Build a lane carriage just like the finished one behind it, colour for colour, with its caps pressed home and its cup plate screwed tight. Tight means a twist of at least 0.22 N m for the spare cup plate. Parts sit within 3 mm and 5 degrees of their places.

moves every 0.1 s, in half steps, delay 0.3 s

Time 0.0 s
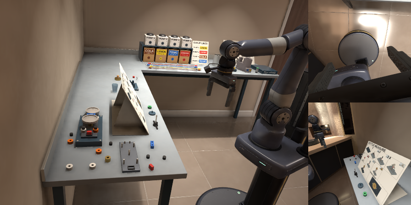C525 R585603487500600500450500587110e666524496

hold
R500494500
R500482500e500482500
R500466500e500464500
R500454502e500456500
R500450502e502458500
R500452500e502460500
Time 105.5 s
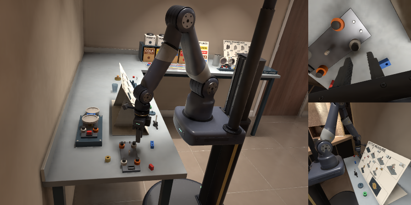C525 R499656473500600500519500598032e529520491

R519498506500536500500
R517498506500536500500
R517498506500534500500
R516498509500534500500
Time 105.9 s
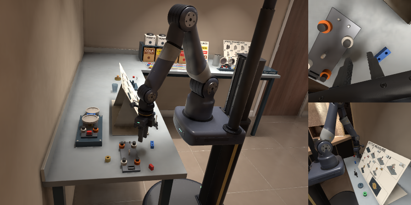C525 R504655474500600500545500589032e531518491

R516498509500536500500
R516500509500536500500
R514500510500536500500
R513498512500536500500
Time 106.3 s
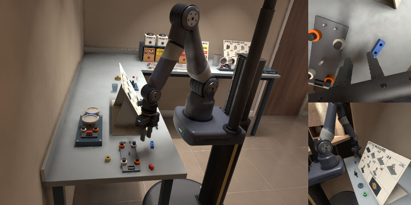C525 R508655475499600500570500571032e533517491

R514498514500536500500
R514500514500536500500
R514502514500536500500
R516502513500536500503
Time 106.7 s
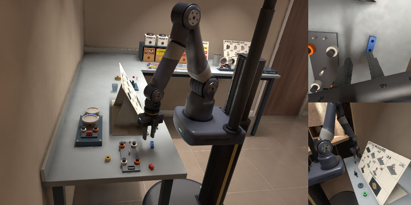C525 R511655477499600500587500549032e534516492

R513504512500534500500
R513510512500532500500
R512520510500526500500
R509530507500520500500
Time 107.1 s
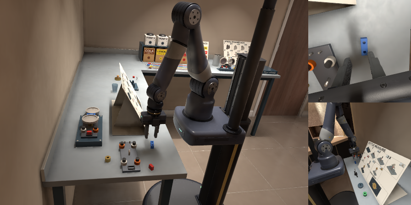C525 R514655480500600500597500523035e535516493

R506538504500512500500
R503542503
R501538502
R499528503
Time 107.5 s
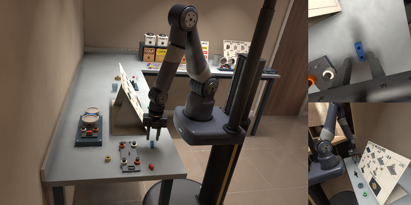C525 R516661481500600501600500505035e531518491

R501518502
R501510502
R500504500
hold
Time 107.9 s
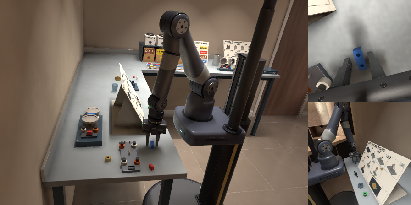C525 R516668481500600501600500505035e524525486

hold
R501498502500500500465
hold
R501500502
R501500502
